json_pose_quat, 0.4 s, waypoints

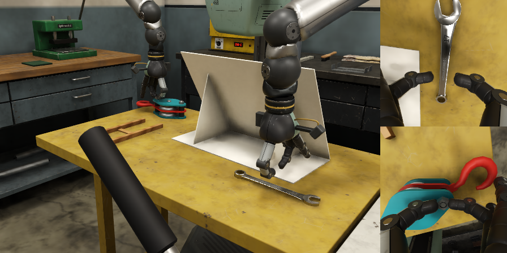R 345 -120 917, 0 0 -100, 9 -100 0, 13, tips 0 -17 128, 23 81 144, 0 14 131, -23 78 145. L 344 565 905, -8 -3 -100, 93 34 -9, 28, tips 0 24 129, 23 -100 131, 0 -22 131, -23 -103 129. Base. Camera 864 1139 1263, -44 -84 -32, -89 46 0
{"right": {"position": [0.345, -0.120, 0.917], "rotation": [0.000, 0.999, 0.044, 0.000], "gripper": 0.013, "thumb": [0.000, -0.017, 0.128], "index": [0.023, 0.081, 0.144], "middle": [0.000, 0.014, 0.131], "ring": [-0.023, 0.078, 0.145]}, "left": {"position": [0.344, 0.565, 0.905], "rotation": [0.024, -0.571, -0.820, 0.036], "gripper": 0.028, "thumb": [0.000, 0.024, 0.129], "index": [0.023, -0.100, 0.131], "middle": [0.000, -0.022, 0.131], "ring": [-0.023, -0.103, 0.129]}, "base": [0.000, 0.000, 0.000]}

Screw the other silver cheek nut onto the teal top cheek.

{"right": {"rotation": [-0.002, 0.981, -0.196, 0.003], "gripper": 0.000, "thumb": [0.000, -0.013, 0.127], "middle": [0.000, 0.006, 0.127], "ring": [-0.023, 0.077, 0.145]}, "left": {"position": [0.344, 0.564, 0.904], "index": [0.023, -0.102, 0.129]}}
